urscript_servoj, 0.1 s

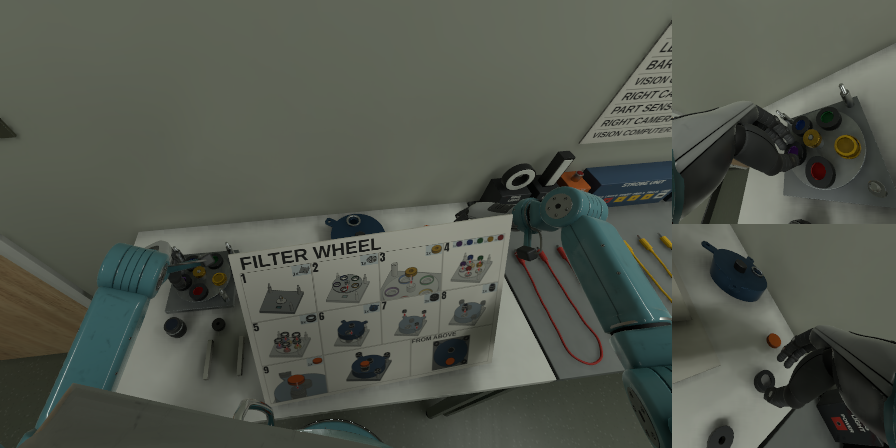R joints 38 23 -24 69 53 -64 -39, 565 -217 51, 0 0 -100, 69 72 0, 44, tips 15 17 124, 24 76 125, 6 76 125. L joints -10 15 8 122 -9 -83 45, 359 389 51, 0 0 -100, -69 -72 0, 16, tips 15 -32 125, 24 -63 126, 7 -64 126. Torso joints 370. Base. Head 10 52. Camera 121 13 619, 60 11 -79, 18 -98 0
servoj([0.6642, 0.3987, -0.4114, 1.2087, 0.9337, -1.1185, -0.6720]) # right
rq_move(138) # right
set_thumb([0.015, 0.017, 0.124]) # right
set_index([0.024, 0.076, 0.125]) # right
set_middle([0.006, 0.076, 0.125]) # right
servoj([-0.1718, 0.2660, 0.1385, 2.1373, -0.1586, -1.4486, 0.7849]) # left
rq_move(211) # left
set_thumb([0.015, -0.032, 0.125]) # left
set_index([0.024, -0.063, 0.126]) # left
set_middle([0.007, -0.064, 0.126]) # left
set_torso([0.370])
set_base([0.000, 0.000, 0.0000])
set_head([0.1806, 0.9094])

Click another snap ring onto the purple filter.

servoj([0.6591, 0.3855, -0.4146, 1.1686, 0.9359, -1.0877, -0.7006]) # right
servoj([-0.1703, 0.2677, 0.1415, 2.1468, -0.1550, -1.4590, 0.7815]) # left
rq_move(157) # left
set_thumb([0.015, -0.023, 0.124]) # left
set_index([0.023, -0.071, 0.125]) # left
set_middle([0.007, -0.080, 0.125]) # left
set_base([0.000, 0.000, 0.0001])
